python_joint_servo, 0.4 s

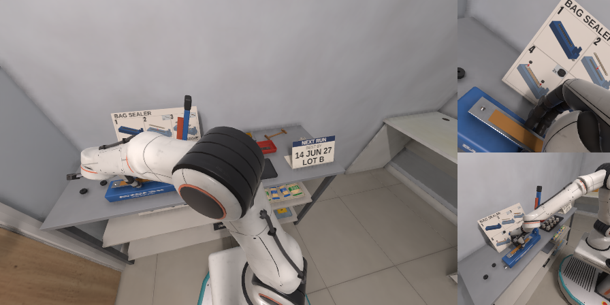R joints -53 19 98 -56 54 64, 514 455 874, 0 0 -100, 100 1 0, 31, tips 21 41 176, 34 93 178, 9 94 177, -15 61 79, -31 59 72. Torso joints 378. Base. Camera 21 142 1449, 71 -15 -69, -20 -98 0
arm.servo_j([-0.932, 0.334, 1.717, -0.979, 0.935, 1.123])
arm.gripper.move(0.031)
arm.move_thumb(0.021, 0.041, 0.176)
arm.move_index(0.034, 0.093, 0.178)
arm.move_middle(0.009, 0.094, 0.177)
arm.move_ring(-0.015, 0.061, 0.079)
arm.move_little(-0.031, 0.059, 0.072)
torso.move(0.378)
base.move(0.000, 0.000, 0.000)

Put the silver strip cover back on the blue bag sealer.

arm.servo_j([-0.934, 0.336, 1.721, -0.982, 0.931, 1.131])
arm.gripper.move(0.030)
arm.move_thumb(0.021, 0.040, 0.176)
arm.move_ring(-0.014, 0.061, 0.079)
arm.move_little(-0.030, 0.059, 0.073)
